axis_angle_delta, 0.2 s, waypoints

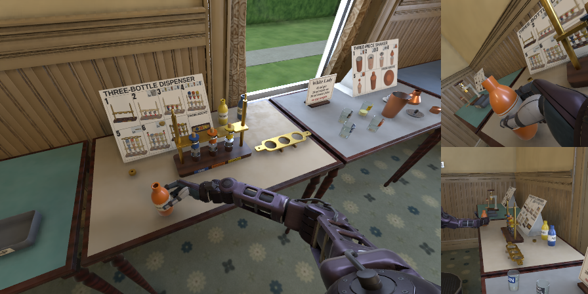R 493 0 85, -20 96 -21, 98 21 0, 45, tips 15 18 107, 21 76 108, 2 76 110, -8 34 56, -18 33 50. Base. Head -23 43. Camera 127 -34 615, 67 -28 -68, -39 -92 0

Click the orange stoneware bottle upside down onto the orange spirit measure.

position: 0.2 -0.6 0.4; rotation: -0.78 -0.61 0.13 2.0; gripper: 3.1; thumb: 0.1 3.1 -0.8; index: 0.0 -1.6 0.1; middle: 0.0 -1.5 -0.1; ring: 0.0 -0.1 -0.1; little: 0.1 0.0 0.0
base: 0.0 0.0 0.0
